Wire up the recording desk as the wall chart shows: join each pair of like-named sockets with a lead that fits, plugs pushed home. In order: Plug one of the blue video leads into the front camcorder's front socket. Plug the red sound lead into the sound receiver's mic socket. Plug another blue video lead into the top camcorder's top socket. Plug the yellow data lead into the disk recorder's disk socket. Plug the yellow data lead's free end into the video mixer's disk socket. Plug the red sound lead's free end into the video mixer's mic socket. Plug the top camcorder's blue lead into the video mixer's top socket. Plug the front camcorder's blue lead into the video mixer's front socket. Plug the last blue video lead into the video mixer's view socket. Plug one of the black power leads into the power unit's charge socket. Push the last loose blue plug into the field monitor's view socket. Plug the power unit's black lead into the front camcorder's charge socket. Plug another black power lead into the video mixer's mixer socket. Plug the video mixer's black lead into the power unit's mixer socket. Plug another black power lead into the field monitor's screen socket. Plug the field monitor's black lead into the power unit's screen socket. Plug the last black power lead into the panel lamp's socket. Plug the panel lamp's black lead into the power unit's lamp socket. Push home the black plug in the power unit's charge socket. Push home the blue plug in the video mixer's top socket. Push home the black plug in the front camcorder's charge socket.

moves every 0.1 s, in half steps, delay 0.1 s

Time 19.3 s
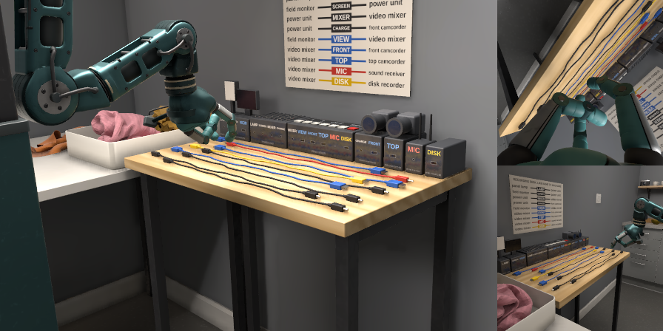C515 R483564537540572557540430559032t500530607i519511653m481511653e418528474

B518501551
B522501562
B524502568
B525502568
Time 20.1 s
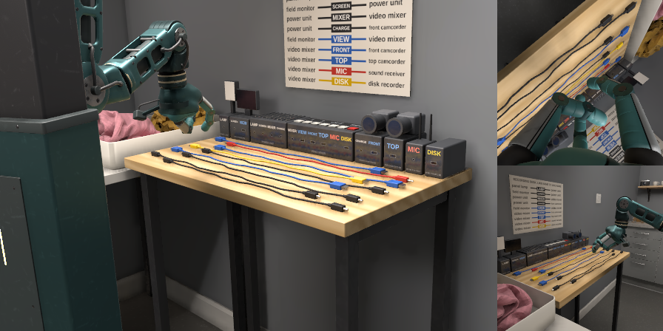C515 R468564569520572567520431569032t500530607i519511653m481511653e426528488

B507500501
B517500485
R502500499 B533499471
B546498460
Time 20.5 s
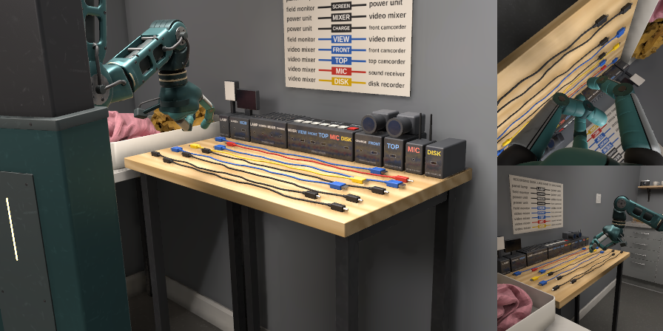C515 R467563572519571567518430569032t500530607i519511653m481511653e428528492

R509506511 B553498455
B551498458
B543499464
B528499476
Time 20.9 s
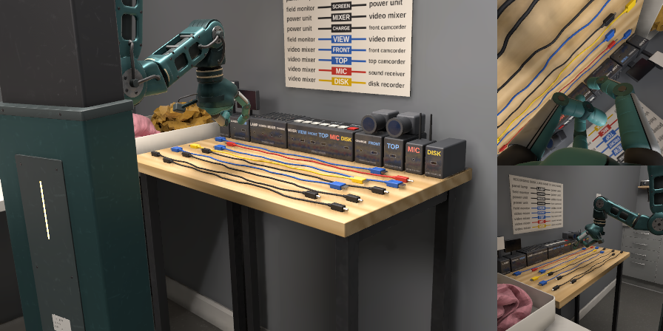C515 R491564588527572564528431567032t500529607i519511653m481511653e438528510

B512500490
R491496494
hold
R498500501500500500500
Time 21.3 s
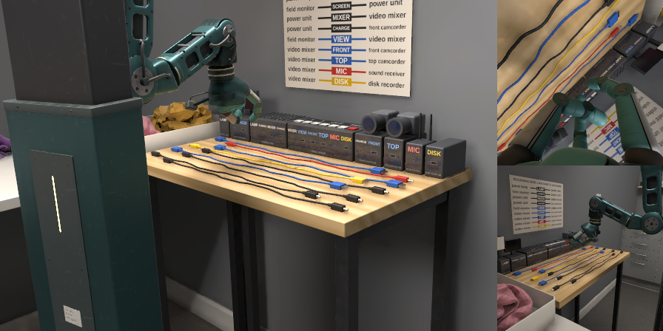C515 R495563589529572563530430565032t500530607i519511653m481511653e443528517

hold
hold
hold
hold
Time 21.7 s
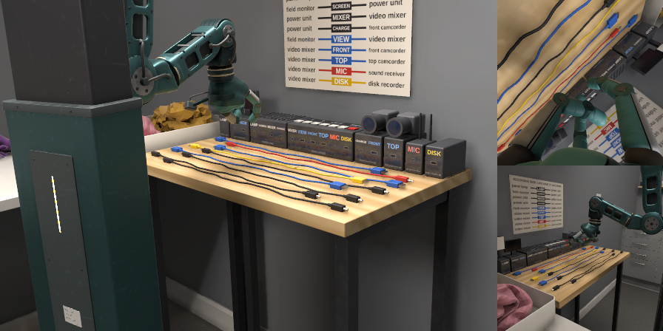C515 R495564590529572563530431566032t500529607i519511653m481511653e443528517

hold
E491490
E471467
E447441
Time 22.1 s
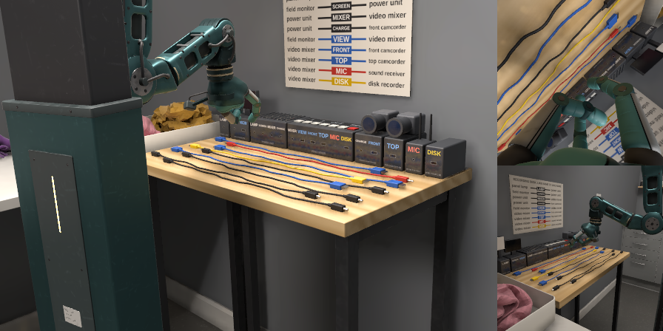C515 R495564590529572563530430566032t500530607i519511653m481511653e443528517

E434426
E441434
hold
hold
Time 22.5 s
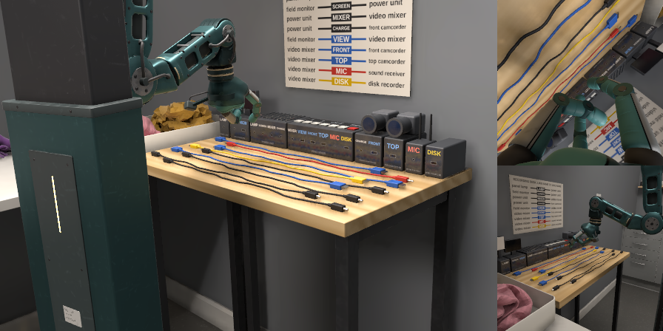C515 R495564590529572563530431566032t500529607i519511653m481511653e443528517

hold
hold
hold
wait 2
R504484498501500499500
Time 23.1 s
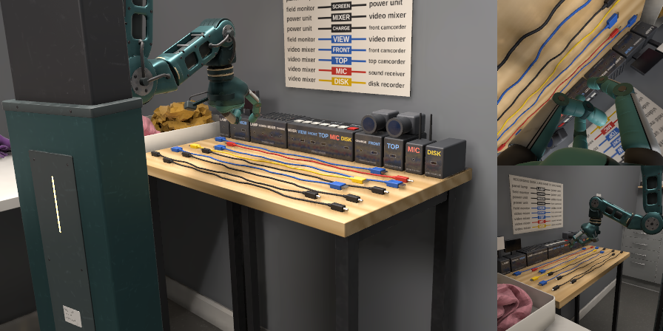C515 R495564590529572563530431566032t500529607i519511653m481511653e443528517

R515472495504504498500
R543484482503514500500
R572504467500528500500
R588518461499540501500
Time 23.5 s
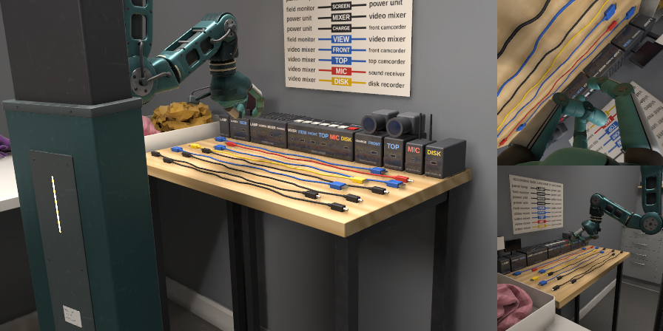C515 R499560588532571563532429563032t500530607i519511653m481511653e443529518

R591524458496548502500
R590526459493552505500
R585526461492552506500
R584526462493552507500
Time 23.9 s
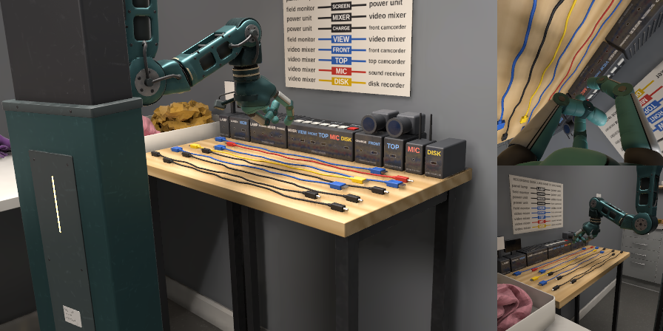C515 R519565579549573548552431551032t500529607i519511653m481511653e448529525

R586526464496552507500
R589524466496552507500
R590524468495550509500
R589526466496546507500
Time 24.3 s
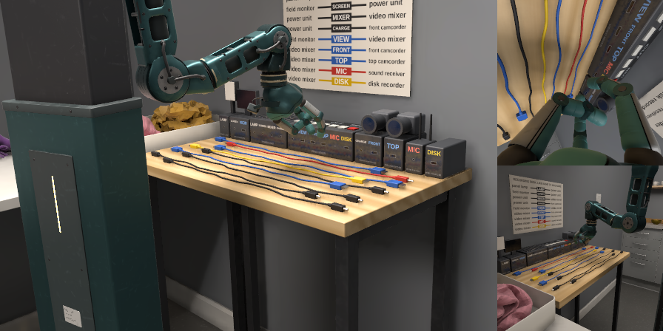C515 R535570571558577528570436532032t500530607i519511653m481511653e459529532

R583528467498542506500
R569532470499534504500
R551534478500524503500
R528532487499512501500
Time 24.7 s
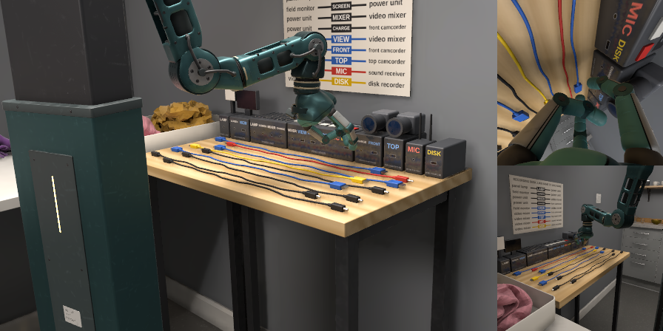C515 R555577563559581505580441507032t500530607i519511653m481511653e474526537

R510526495500504500500
R500516500500502500500
R499506501
hold
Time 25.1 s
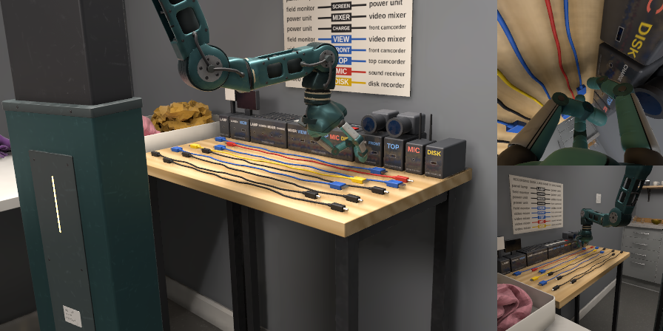C515 R559583561559581501581441502032t500530607i519511653m481511653e478525537

hold
R500500500i502501500m498501500
hold
hold
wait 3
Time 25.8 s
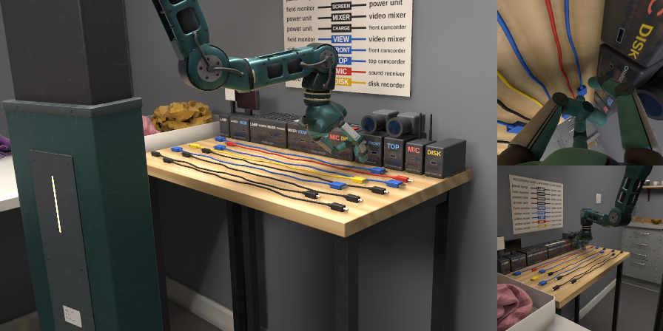C515 R559583561559581501581441502034t500529607i521512653m479512653e478525538

hold
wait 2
R503514503
R504528504
R504530504
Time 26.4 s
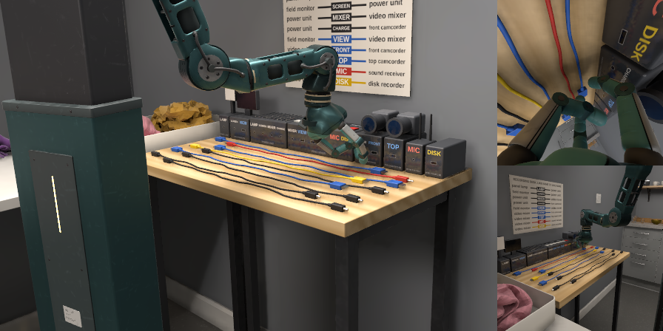C515 R559584562559581501581441502035t500530607i521512653m479512653e478525538

R500522500501502499500
R490514494501512499500
R481508486500522500500
R479504479499530501500
